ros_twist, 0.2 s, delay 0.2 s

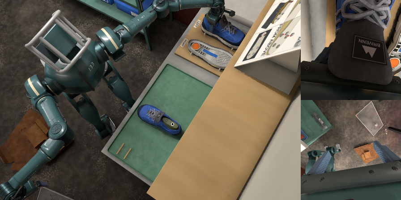R 429 -497 236, 0 0 -100, 0 -100 0, 110. L 201 796 85, 3 1 -100, 35 -94 0, 76. Base. Camera 864 58 1515, -34 10 -93, 58 80 -12

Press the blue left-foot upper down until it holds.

right_twist: {linear: {x: 0.000, y: 0.000, z: 0.000}, angular: {x: 0.00, y: 0.00, z: 0.00}}
right_gripper: {position: 0.110}
left_twist: {linear: {x: -0.001, y: -0.001, z: -0.025}, angular: {x: 0.00, y: 0.00, z: 0.00}}
left_gripper: {position: 0.076}
cmd_vel: {linear: {x: 0.000, y: 0.000}, angular: {z: 0.00}}
